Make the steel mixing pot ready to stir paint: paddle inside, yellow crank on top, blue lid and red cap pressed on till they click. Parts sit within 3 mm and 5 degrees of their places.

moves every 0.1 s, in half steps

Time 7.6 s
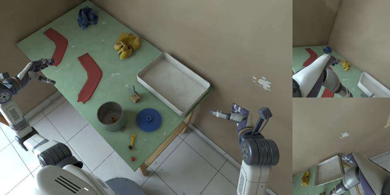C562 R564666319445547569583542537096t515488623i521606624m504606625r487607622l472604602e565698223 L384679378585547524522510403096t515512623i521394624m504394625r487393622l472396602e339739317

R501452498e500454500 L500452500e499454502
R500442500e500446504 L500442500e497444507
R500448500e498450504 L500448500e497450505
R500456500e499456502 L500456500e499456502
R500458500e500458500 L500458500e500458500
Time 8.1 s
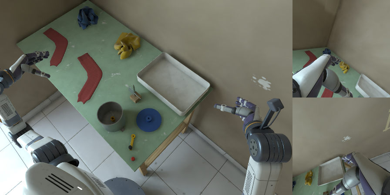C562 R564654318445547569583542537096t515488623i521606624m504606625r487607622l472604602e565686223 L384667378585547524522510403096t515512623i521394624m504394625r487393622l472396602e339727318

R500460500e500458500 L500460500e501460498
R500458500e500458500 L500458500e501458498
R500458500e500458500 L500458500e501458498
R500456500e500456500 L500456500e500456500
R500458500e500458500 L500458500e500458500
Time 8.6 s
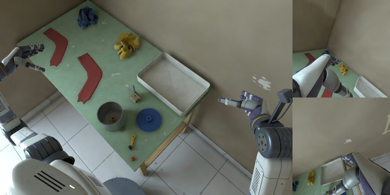C562 R564642318445547569583542537096t515488623i521606624m504606625r487607622l472604602e565674223 L384655378585547524522510403096t515512623i521394624m504394625r487393622l472396602e339716318

R500460500e501458498 L500458500e500458500
R500458500e500458500 L500458500e500458500
R500458500e500458500 L500458500e500458500
R500458500e500458500 L500458500e500458500
R500460500e500458500 L500458500e501458498
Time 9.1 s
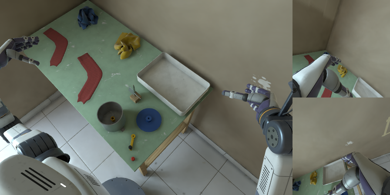C562 R564631318445547569583542537096t515488623i521606624m504606625r487607622l472604602e565664223 L384644378585547524522510403096t515512623i521394624m504394625r487393622l472396602e339705318

R500464500e500462496 L500464500e503464493
R500476500e500472496 L500478500e504476491
L500490500
L500498500
hold
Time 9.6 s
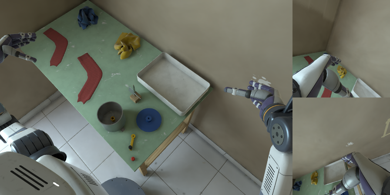C562 R564627318445547569583542537096t515488623i521606624m504606625r487607622l472604602e565658222 L384640378585547525523510403096t515512623i521394624m504394625r487393622l472396602e340700317

hold
hold
hold
Rm500499500
Ri498500500m500485500r500492501l500499501
Ri496500500m500453485r500462496l502480507
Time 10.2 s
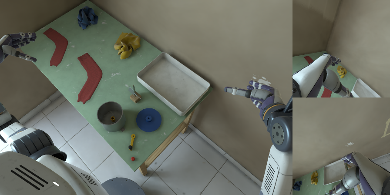C562 R564627318445547569583542537096t515488623i520606624m504597625r487602622l472603603e565658222 L384640378585547525523510403096t515512623i521394624m504394625r487393622l472396602e340700317

Ri495500500m501445465r502437471l505448498
Rm502458453r502446450l507437471
Ri498500500m502482464r502473451l505458452
Rr501495473l502486464
Rl500500482
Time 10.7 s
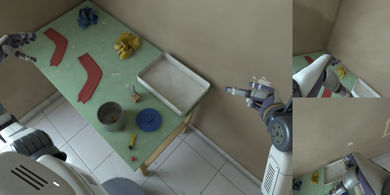C562 R564627318445547569583542537072t515488623i516605624m506544576r490540569l478538566e565658222 L384640378585547525523510403096t515512623i521394624m504394625r487393622l472396602e340700317

Rr500501497l500501495
R488514507503500499500t500505501i500496501m500500499l501501496
R470538521505498498500r500500499
R450562534508496497500t500513501i500488501
R439576544509496495500t500513499i499486497
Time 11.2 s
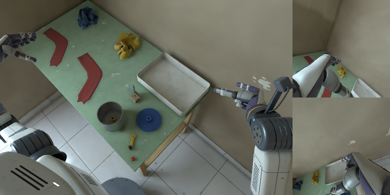C562 R557636323445546570583539540057t515497624i516596625m506544574r490540566l479539560e564664223 L384640378585547525522510403096t515512623i521394624m504394625r487393622l472396602e340700317

R431582547511496496500t500512495i500487494
R431582547512496494500t500511489i501486483
R432582545512498494500t500511484i501489485
R432580545511498496500t501510487i501490490
R429580546511496496500t501513492i501490497
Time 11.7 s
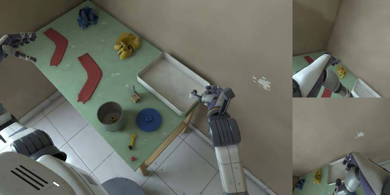C562 R539657335445541572583532546028t516516608i516575608m506544574r490540566l479539560e560681225 L384640378585547525522510403096t515512623i521394624m504394625r487393622l472396602e340699317

R431580547511496496500t501510497i500495499e472556516
R431582547512496494500t500505499i500495500e470556517
R433582547512496494500i500497500
R433582547511496496500
R433584547511498496500t500501500
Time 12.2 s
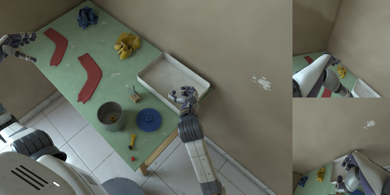C562 R521678347443536574582523552018t516523606i517568608m506544574r490540566l479539560e551696230 L384640378585547525523510403096t515512623i521394624m504394625r487393622l472396602e339700317

R433582547512498494500t501500500i500498500
R434580546512498494500t501503499i501496499m500500498r500500498l500500499e448554520
R434582546511496496500t500501500i500499500m500500501r500500499l500499500
R434582544511496496500t500502500i500501500m500500501l500500501
R434582544511498496500r500500501l500500501
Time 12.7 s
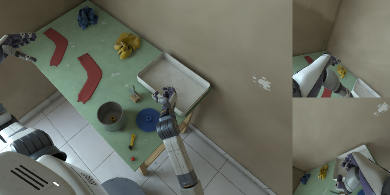C562 R504699359442531576582515556014t517526606i517567607m506543574r490540565l479539560e537710236 L384640378585547525523510403096t515512623i521394624m504394625r487393622l472396602e340699317

R432582545512498494500
R434582546512498494500e431544520
R432584545512496494500e426540520
R434580544511496496500e419536521
R434582544511498496500e418528523
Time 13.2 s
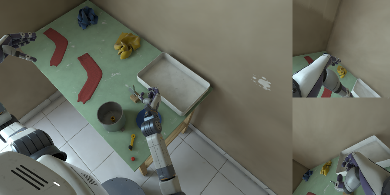C562 R487719371441526576580505560014t517526606i517567608m506543575r490540566l479539560e518722241 L384640378585547525523510403096t515512623i521394624m504394625r487393622l472396602e339699317

R441574540509498495500e436514527
R450560534506498496500e455504525
R467538522505500498500e471500519
R487518509503500499500e487500509
hold
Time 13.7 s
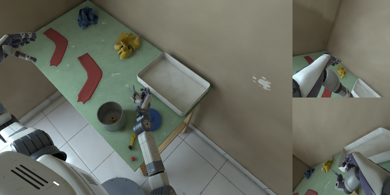C562 R477731377441524577579501561014t517526606i517567608m506543575r490540566l479539560e507723246 L383640378585547524523510403096t515512623i521394624m504394625r487393622l472396602e339700317

hold
hold
hold
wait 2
Re508496502
Re520488505
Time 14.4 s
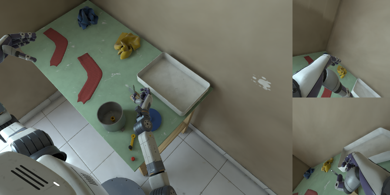C562 R478731377441524577579501561014t517526606i517567608m506543575r490540566l479539560e507723246 L383640378585547525522510403096t515512623i521394624m504394625r487393622l472396602e339700317

Re531480510
Re534476512
R498500508e529476518
R489504523e508476530
R479506534e487476540
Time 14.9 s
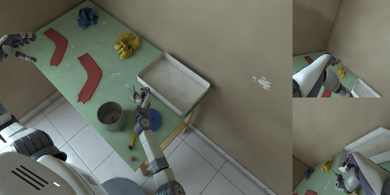C562 R477731379441524577579501561014t517526606i517567608m506543575r490540566l479539560e513718250 L384640378585547525523510403096t515512623i521394624m504394625r487393622l472396602e339700317

R475508537e480474541
R479508534e480476537
R483508527e481482531
R487506518e483488521
R493504510e490494511
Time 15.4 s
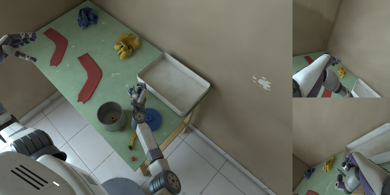C562 R472733387441524577579501561014t517526606i517567608m506543575r490540566l479539560e508713259 L384640378585547525523510403096t515512623i521394624m504394625r487393622l472396602e340699317

Re496498505
hold
hold
R500500500
R497500501t500505500i500495500
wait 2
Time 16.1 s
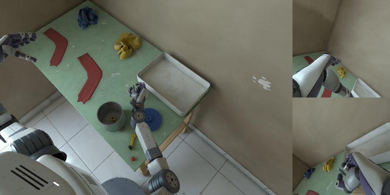C562 R471733387441524577579501561011t517528606i517565608m506543575r490540566l479539560e507712260 L384640378585547525522510403096t515512623i521394624m504394625r487393622l472396602e340699317

Ri501495500
Rt500501500i500495500
Rt500502500i500495500
Rt500503500i500495500
Rt501504500i501495500
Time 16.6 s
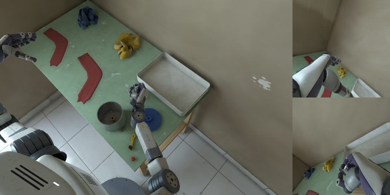C562 R471733387441524577579501561003t517533606i518558608m506543574r490540566l479539560e507712260 L384640378585547525522510403096t515512623i521394624m504394625r487393622l472396602e340699317

Ri501495500
Rt500503500i500495500
Rt500499499i500499499
Rt500502498i501497497m500500499r500500499l500500499
Rt501506496i502494495m500500497r500500497l501500497
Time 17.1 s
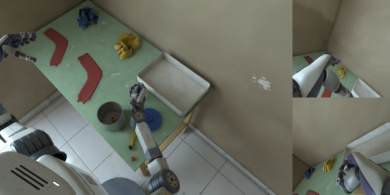C562 R471733387441524577579501561000t518535606i519553607m506543574r490540566l478539560e507712259 L384640378585547525522510403096t515512623i521394624m504394625r487393622l472396602e340699317

Rt501508496i501493496
Rm500500497r500500497l501501497
Rt501507497i501493497m500500497r500500497l501501497
R500494500m500500497
R500488500t501508497i501492496m500500497r500500497l500500498
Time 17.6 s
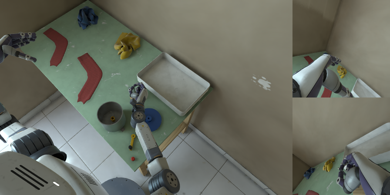C562 R471732387441524577579501561000t518536605i521552608m506544569r490540561l479540555e508712260 L384640378585547524523510403096t515512623i521394624m504394625r487393622l472396602e340699317

R500472500m500500497r500500497l500500498
R497456496
R492440489500496500500m500500497r500501498l500501498e544472506
R485430481500490500500e555462506
R476424471500486500500e558458504
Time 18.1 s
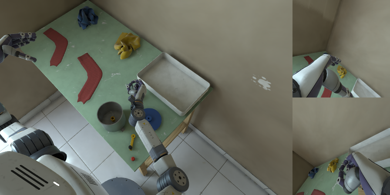C562 R469719385438524575577501564000t517536605i519552608m507544565r490541558l478541552e516707261 L384640378585547524522510403096t515512623i521394624m504394625r487393622l472396602e339700317

R464424460500480500500m500501498r500501499l500501499e556458498
R452434448500478500500e553462497
R444446442500476500500e546466493
R440460436500476500500r499501499e537476491
R437472432500474500500e530484488
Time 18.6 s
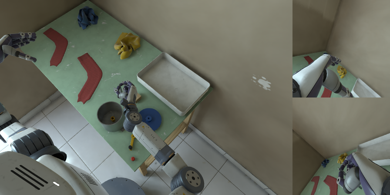C562 R457705371426524563565501576000t517537605i519552608m507545563r490541557l478542552e528698259 L384640378585547524522510403096t515512623i521394624m504394625r487393622l472396602e340699317

R436490429500476500500e521494488
R437500432500476500500
R445518440500480500500
R453532451500484500500
R466546466500488500500
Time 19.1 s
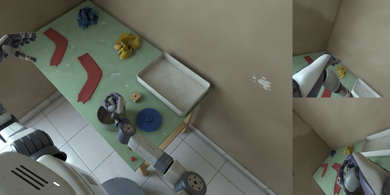C562 R441708354415524548549501587000t517536605i519552608m507545563r490542556l478542551e530701255 L383640378585547524522510403096t515512623i521394624m504394625r487393622l472396602e339700317

R479556479500492500500e487530481
R490556489e486530482
R497550496500498500500e486530482
R499540497e485528484
R500526500e487522485
